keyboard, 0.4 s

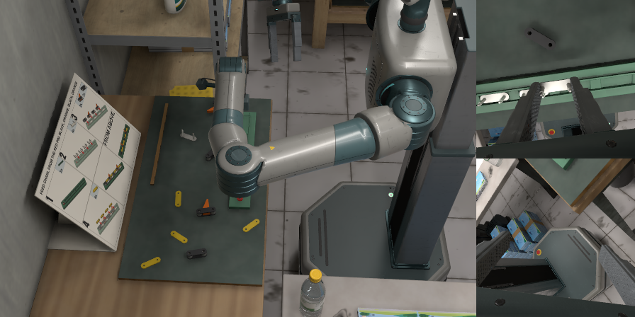R 110 1391 1482, 5 73 -68, -48 61 63, 128. L -53 1402 1174, 0 100 0, 7 0 100, 43. Base. Camera 1496, -2 79 61, 100 3 0

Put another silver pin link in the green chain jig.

L> d18 f26 w20 x8
